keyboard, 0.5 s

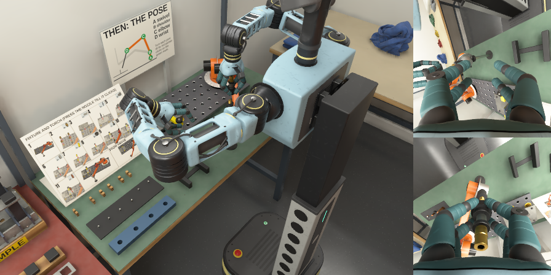R 84 821 1084, 0 100 1, -93 0 -36, 8, tips 19 -13 129, 19 11 129, -19 10 129, -19 -12 129. L -81 857 938, 69 67 28, -60 74 -31, 38, tips 18 27 131, 19 -27 131, -19 -27 131, -19 27 131. Base. Camera 1987, 0 70 71, 100 1 0

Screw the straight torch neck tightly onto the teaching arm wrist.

R> a2 f17 w1 k1 l1 x8 index 1 -1 0 middle 1 0 0 ring 1 0 0
